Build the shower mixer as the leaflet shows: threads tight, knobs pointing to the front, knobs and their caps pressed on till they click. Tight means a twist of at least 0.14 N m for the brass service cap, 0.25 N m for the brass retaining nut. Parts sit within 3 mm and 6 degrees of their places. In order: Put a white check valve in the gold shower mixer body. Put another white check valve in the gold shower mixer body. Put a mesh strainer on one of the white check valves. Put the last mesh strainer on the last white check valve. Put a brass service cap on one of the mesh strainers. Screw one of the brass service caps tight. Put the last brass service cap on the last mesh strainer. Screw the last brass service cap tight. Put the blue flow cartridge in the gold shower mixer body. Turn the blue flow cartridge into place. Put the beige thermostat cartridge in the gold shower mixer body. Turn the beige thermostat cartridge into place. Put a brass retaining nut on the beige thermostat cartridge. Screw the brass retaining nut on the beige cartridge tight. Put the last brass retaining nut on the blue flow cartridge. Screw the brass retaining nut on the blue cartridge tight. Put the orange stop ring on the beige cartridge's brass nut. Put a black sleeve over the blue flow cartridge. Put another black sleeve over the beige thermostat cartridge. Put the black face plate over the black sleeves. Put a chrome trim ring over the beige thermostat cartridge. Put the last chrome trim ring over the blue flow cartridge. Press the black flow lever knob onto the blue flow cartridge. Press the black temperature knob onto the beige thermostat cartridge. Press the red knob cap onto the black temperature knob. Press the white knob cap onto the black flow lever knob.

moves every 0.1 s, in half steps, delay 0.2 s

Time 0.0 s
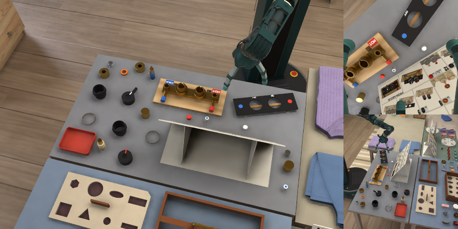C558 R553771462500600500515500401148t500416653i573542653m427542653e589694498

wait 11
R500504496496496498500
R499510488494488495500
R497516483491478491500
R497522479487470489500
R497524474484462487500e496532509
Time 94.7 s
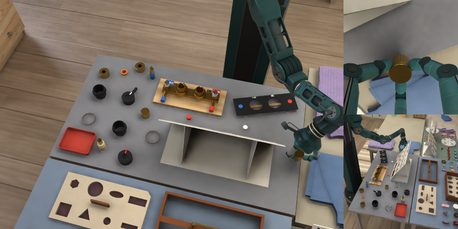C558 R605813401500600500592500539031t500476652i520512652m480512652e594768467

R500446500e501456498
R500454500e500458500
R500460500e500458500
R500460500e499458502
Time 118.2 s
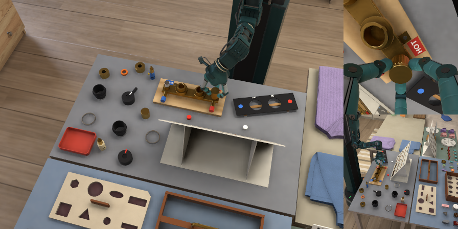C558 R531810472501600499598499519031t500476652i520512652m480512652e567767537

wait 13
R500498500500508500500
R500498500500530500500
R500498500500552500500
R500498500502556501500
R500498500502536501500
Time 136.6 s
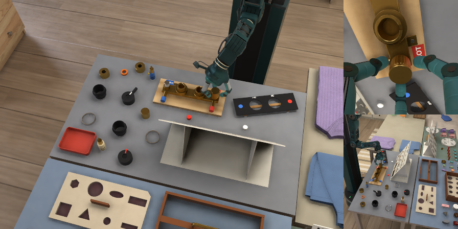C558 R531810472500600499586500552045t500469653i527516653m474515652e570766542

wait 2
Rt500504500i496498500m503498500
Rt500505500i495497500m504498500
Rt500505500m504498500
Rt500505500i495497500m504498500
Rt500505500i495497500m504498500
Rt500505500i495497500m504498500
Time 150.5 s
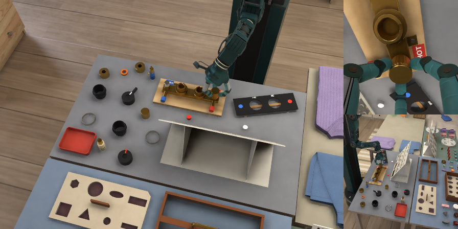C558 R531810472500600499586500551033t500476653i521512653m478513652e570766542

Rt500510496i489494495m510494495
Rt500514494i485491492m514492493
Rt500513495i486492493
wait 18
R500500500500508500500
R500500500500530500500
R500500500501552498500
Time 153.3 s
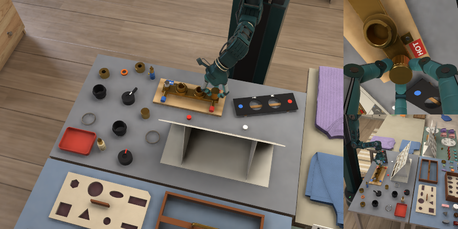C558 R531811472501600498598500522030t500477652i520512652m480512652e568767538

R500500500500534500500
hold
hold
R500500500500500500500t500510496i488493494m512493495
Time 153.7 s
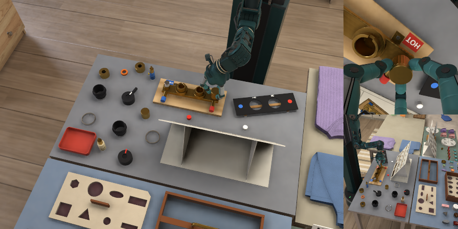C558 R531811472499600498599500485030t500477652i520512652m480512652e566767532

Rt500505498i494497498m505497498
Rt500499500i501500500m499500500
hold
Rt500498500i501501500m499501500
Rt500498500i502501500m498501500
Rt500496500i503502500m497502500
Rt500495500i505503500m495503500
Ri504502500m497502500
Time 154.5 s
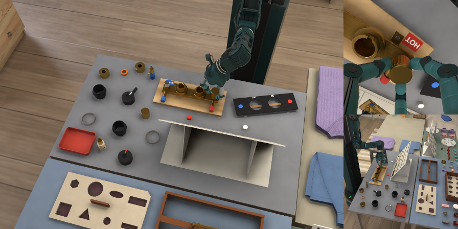C558 R531811472499600499599500484035t500475653i522513653m478513652e566767532

hold
hold
hold
hold
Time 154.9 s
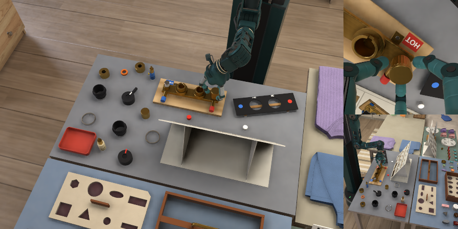C558 R531811472499600499599500484044t500470653i527515653m474515652e566767532

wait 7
R500500500500492500500
R500500500500470500500
R500500500500448500500
R501500503500444500500
R501500503500466500500
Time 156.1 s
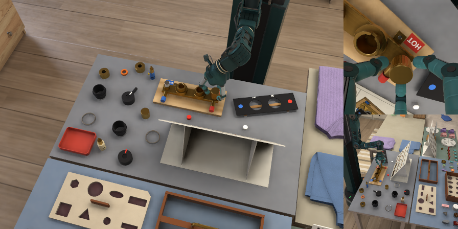C558 R531811472500600499600500498044t500470653i527515653m474515652e566767534

hold
hold
hold
hold
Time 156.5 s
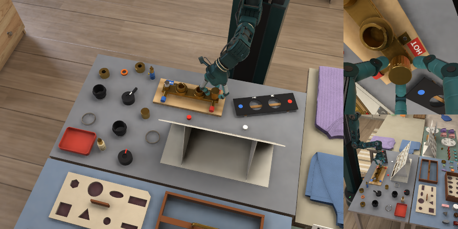C558 R531811472500600499598500519044t500470653i527515653m474515652e567767538

hold
R500498500
hold
hold
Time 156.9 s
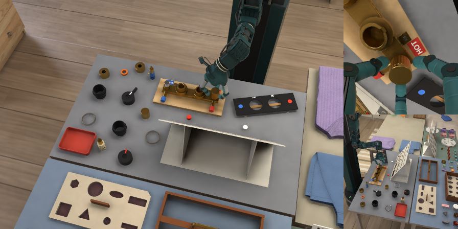C558 R531811472500600499598500518044t500470653i527515653m474515652e567767538

hold
Rt500505500i496498500m503498500
Rt500506500i495497500m504498500
Rt500506500m504498500
Rt500506500i495497500m504498500
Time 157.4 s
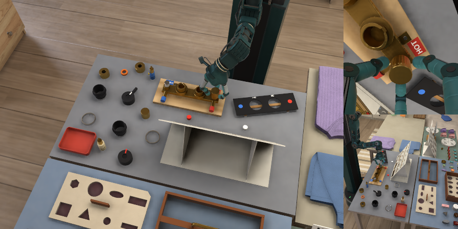C558 R531810472500600499598500518041t500472653i525515653m475514652e567767538

Rt500501500i495497500m504498500
Ri495497500m501500500
Rt500505498i495497498m504497498
R500502500t500510496i490494495m509495496
Rm510494495
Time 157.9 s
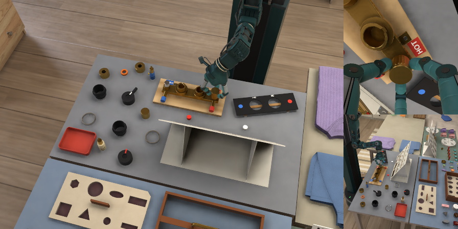C558 R531810472500600499598500518033t500475653i521512654m478513653e567767538

hold
hold
Rt500509497i490494495
hold
hold
Rt500510496m510494496
Ri489494495
hold
Rm511494495
Ri488493494
Rt500511496m512493495
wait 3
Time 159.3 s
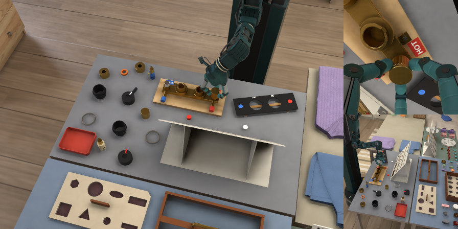C558 R531811472500600499598500518030t500477653i520511652m479512652e567767538

Ri487493493m513493494
Rt500512495
Ri487492493
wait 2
R500500500500506500500
R500500500500530500500
R500500500500552500500
R500500500500556500500
R500500500500534500500
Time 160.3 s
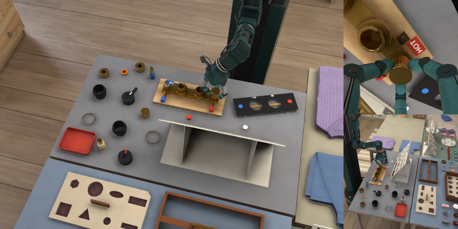C558 R531811472500600498600500505030t500477652i520511652m479512652e567767537

hold
hold
Rt500511496i488493495m512493495
Rt500505498i494497498m506497498
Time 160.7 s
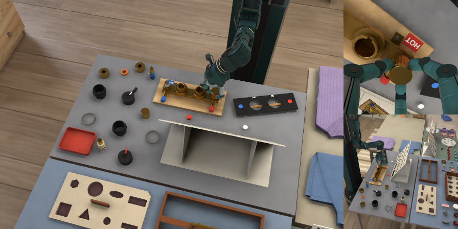C558 R531811472499600498599500484030t500477652i520511652m479512652e566767533

Rt500499500i501500500m499500500
hold
R500500500t500498500i501501500m499501500
Rt500498500i502501500m498501500
Rt500496500i503502500m497502500
Rt500495500i504503500m495503500
Rm497502500
Rm499501500
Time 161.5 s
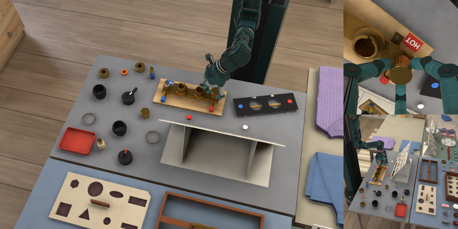C558 R531811472499600498599500484037t500473653i523513652m476514652e566767533

hold
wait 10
Re500494500
R500502500e501486503
Re501476503
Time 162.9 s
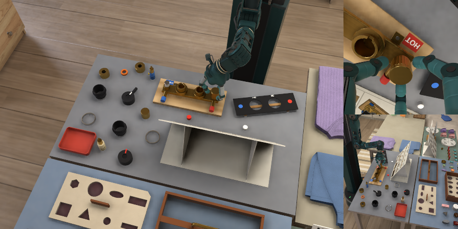C558 R531811472499600498599500484044t500469653i526515653m473515652e566767533

Re502468505
Re502462505
Re500460504
Re501460503
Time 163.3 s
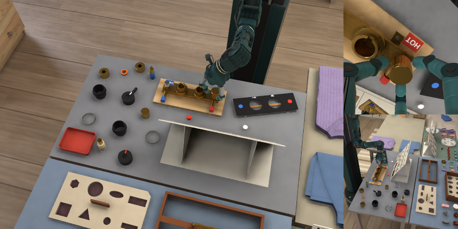C558 R531811472499600499599500484044t500469653i526515653m473515652e566763533

Re501462503
R500498500e500468500
Re500476500
hold
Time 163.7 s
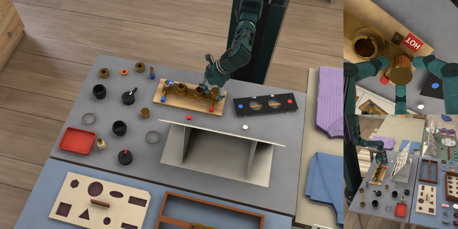C558 R531811472499600499599500484044t500469653i526515653m473515652e566755534

Re500492500
hold
hold
hold
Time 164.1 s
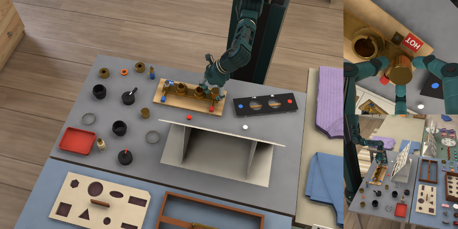C558 R531811472499600499599500484044t500469653i526515653m473515652e566751534

hold
R501498498503486499500
R502496496503466499500
R502496496503444499500
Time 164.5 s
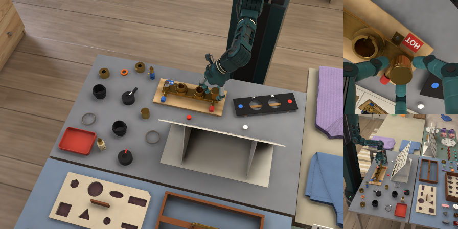C558 R531811472499600499599500485044t500469653i526515653m473515652e566751534

R501498498500430500500
R500500500500422500500
R499500502500422500500
R499498502500422500500
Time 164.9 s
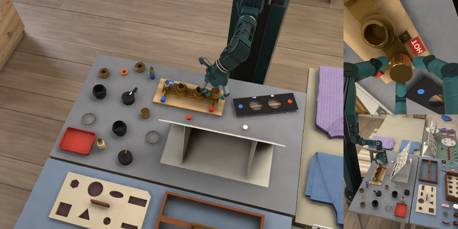C558 R531810472500600500596500527044t500469653i526515653m474515652e567751538

R498498499498426499500
R498498499497452501500
hold
hold
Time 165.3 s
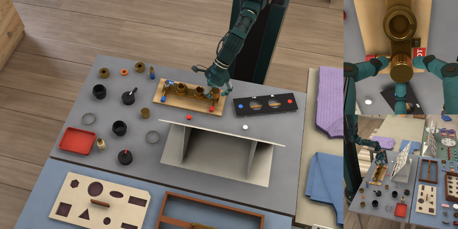C558 R531810471500600500569499572044t500469653i526515653m474515652e571750543

R500500500500500500500t500503500i497499500m502499500
Rt500506500i496497500m504498500
hold
Rt500506500i495497500m504498500
Rt500505500i499500500m504498500
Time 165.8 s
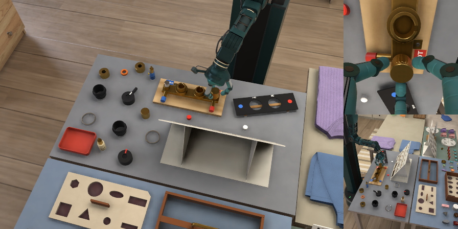C558 R531810472500600500567500574040t500472653i524514653m475514652e572749544

Rt500503500
R500500500500504500500t500500499m504498500
R500500500500518500500t500505498i493496497m504498498
R500500500500534500500t500510496i487493495m509495496
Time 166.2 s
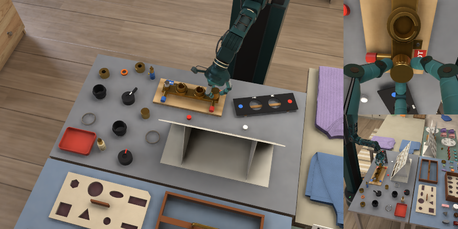C558 R531810472500600500567500574034t500477653i523513653m478512653e572749544

R500500500500544500500t500512496i486492494m511494495
R500500500500546500500
R502500501500546500500i486492494m512493495
R502500501500546500500t500511495i485491493m513493494
